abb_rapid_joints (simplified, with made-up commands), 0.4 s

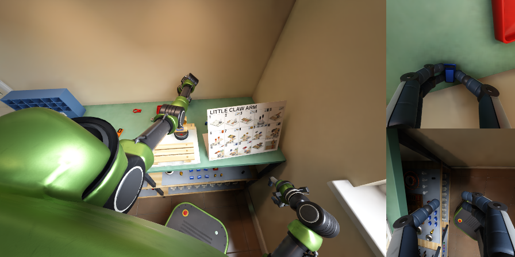R joints 17 -20 142 35 -83 129, 400 -241 828, 26 -1 -97, -75 -63 -19, 41, tips 0 -30 145, 12 28 147, -12 29 147. L joints 14 57 34 -38 -78 -94, 767 458 819, 14 0 -99, -6 100 -1, 17, tips 0 16 145, 12 -20 146, -12 -17 147. Torso joints 502. Base. Camera 99 35 1501, 54 28 -79, 46 -89 0
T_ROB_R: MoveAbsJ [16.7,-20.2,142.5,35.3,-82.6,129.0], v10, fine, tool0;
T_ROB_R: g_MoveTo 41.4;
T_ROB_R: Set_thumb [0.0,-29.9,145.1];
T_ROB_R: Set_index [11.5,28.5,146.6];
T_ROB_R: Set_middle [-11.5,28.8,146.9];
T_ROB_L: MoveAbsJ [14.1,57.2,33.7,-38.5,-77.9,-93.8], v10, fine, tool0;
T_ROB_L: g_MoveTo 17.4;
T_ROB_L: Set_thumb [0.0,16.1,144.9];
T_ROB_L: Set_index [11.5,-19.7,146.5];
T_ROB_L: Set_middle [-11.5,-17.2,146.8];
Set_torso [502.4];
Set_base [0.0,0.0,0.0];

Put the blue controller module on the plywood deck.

T_ROB_R: MoveAbsJ [16.7,-20.2,142.6,35.3,-82.6,129.0], v10, fine, tool0;
T_ROB_R: g_MoveTo 41.7;
T_ROB_R: Set_thumb [0.0,-29.2,145.1];
T_ROB_R: Set_index [11.5,28.6,146.5];
T_ROB_R: Set_middle [-11.5,29.5,146.8];
T_ROB_L: MoveAbsJ [14.0,53.1,44.4,-37.9,-83.1,-97.9], v150, fine, tool0;
T_ROB_L: g_MoveTo 0.0;
T_ROB_L: Set_thumb [0.0,7.2,142.2];
T_ROB_L: Set_index [11.5,-13.2,144.9];
T_ROB_L: Set_middle [-11.5,-8.9,144.6];
Set_base [0.1,-0.1,0.0];
